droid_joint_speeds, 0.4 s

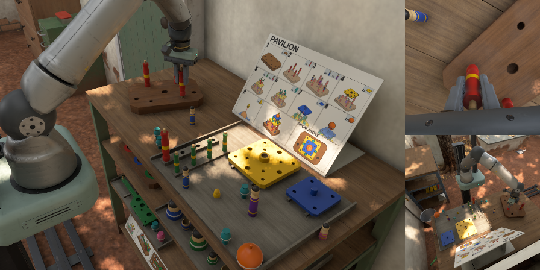R joints 2 46 38 91 -32 55 -166, 566 224 963, 0 0 -100, -53 85 0, 21. Torso joints 572. Base. Camera -2 -743 1533, 46 67 -59, 83 -56 0

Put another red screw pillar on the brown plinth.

[-0.01, 0.01, -0.01, -0.01, -0.01, 0.00, 0.01, 1.00, 0.000, 0.000, 0.000, 0.000]
